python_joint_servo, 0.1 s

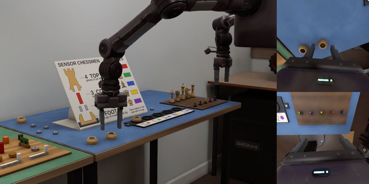R joints 93 65 -116 130 -71 -14 152, 323 -241 126, 0 0 -100, 0 -100 0, 110. L joints 87 71 -123 79 -55 5 65, 424 510 42, 1 0 -100, -56 -83 -1, 54. Torso joints 809. Base. Camera -488 1615 429, 57 -80 -18, -81 -58 0
right.servo_j([1.619, 1.142, -2.017, 2.275, -1.242, -0.249, 2.656])
right.gripper.move(0.110)
left.servo_j([1.523, 1.246, -2.141, 1.375, -0.955, 0.093, 1.142])
left.gripper.move(0.054)
torso.move(0.809)
base.move(0.000, 0.000, 0.000)

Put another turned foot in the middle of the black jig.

left.servo_j([1.505, 1.239, -2.142, 1.365, -0.937, 0.095, 1.143])
